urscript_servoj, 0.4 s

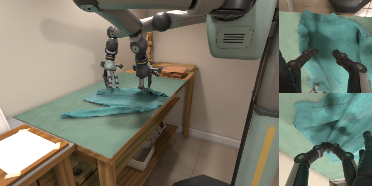R joints 82 -8 -109 16 -66 24 -37, 719 -27 877, 9 23 -97, -93 37 0, 0, tips 0 -4 144, 23 86 141, 0 5 147, -23 87 141. L joints 94 32 -111 121 -52 -6 85, 409 24 912, 0 -34 -94, 0 94 -34, 31, tips 0 25 145, 23 -102 130, 0 -24 146, -23 -102 130. Torso joints 769. Base. Camera 36 768 1207, 46 -81 -36, -87 -48 -1
servoj([1.4395, -0.1464, -1.9028, 0.2789, -1.1457, 0.4145, -0.6425]) # right
rq_move(255) # right
set_thumb([0.000, -0.004, 0.144]) # right
set_index([0.023, 0.086, 0.141]) # right
set_middle([0.000, 0.005, 0.147]) # right
set_ring([-0.023, 0.087, 0.141]) # right
servoj([1.6433, 0.5596, -1.9396, 2.1188, -0.9039, -0.0992, 1.4900]) # left
rq_move(193) # left
set_thumb([0.000, 0.025, 0.145]) # left
set_index([0.023, -0.102, 0.130]) # left
set_middle([0.000, -0.024, 0.146]) # left
set_ring([-0.023, -0.102, 0.130]) # left
set_torso([0.769])
set_base([0.000, 0.000, 0.0000])

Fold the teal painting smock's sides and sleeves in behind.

servoj([1.4165, -0.0686, -1.6962, 0.3742, -1.1933, 0.2119, -0.7047]) # right
set_thumb([0.000, 0.010, 0.136]) # right
set_index([0.023, 0.087, 0.140]) # right
set_middle([0.000, -0.020, 0.131]) # right
set_ring([-0.023, 0.088, 0.140]) # right
servoj([1.6474, 0.5494, -1.9464, 2.1008, -0.9125, -0.0980, 1.4742]) # left
rq_move(188) # left
set_thumb([0.000, 0.027, 0.145]) # left
set_middle([0.000, -0.026, 0.147]) # left
set_ring([-0.023, -0.103, 0.129]) # left
set_torso([0.773])
set_base([0.000, 0.000, -0.0006])
